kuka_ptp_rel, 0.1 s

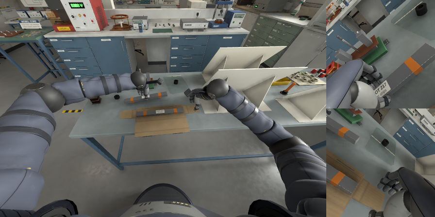R joints 48 40 -46 114 38 -88 45, 553 -173 67, 0 0 -100, 99 11 0, 48, tips 15 15 124, 21 78 126, 4 79 125, -13 79 122, -27 81 109. L joints 86 28 -98 85 -128 66 -107, 656 109 37, 0 1 -100, -100 -9 0, 24, tips 17 -27 125, 20 -66 125, 4 -65 126, -12 -64 122, -28 -63 110. Torso joints 670. Base. Head 0 49. Camera 130 1 518, 66 0 -75, 0 -100 0

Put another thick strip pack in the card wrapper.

R: PTP_REL {A1 0.04, A2 -0.06, A3 -0.04, A4 -0.04, A5 -0.03, A6 -0.03, A7 0.00}
L: PTP_REL {A1 -0.03, A2 -0.64, A3 0.01, A4 0.31, A5 -0.22, A6 0.58, A7 0.80}
L: GRIP(9.2)
L: SET_thumb({thumb_x -1.6, thumb_y 0.0, thumb_z 0.0})
